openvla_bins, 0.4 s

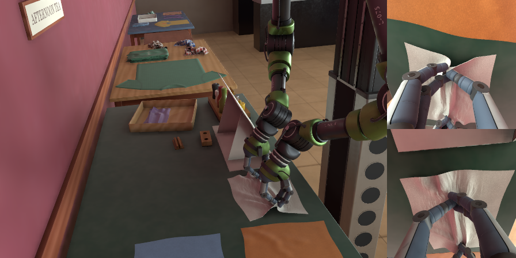R 226 164 1288, 9 90 43, 99 -14 7, 0, tips 0 0 142, 12 2 147, -12 9 143. L 254 230 1143, 8 90 43, -99 13 -8, 0, tips 0 -2 142, 12 -15 144, -12 -4 147. Base. Camera 743, -7 -90 -42

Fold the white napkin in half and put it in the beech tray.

124 123 122 128 128 128 0 128 128 128 128 128 128 128 128 128 120 123 122 128 128 128 0 128 126 128 128 128 128 128 128 128 128 128 128
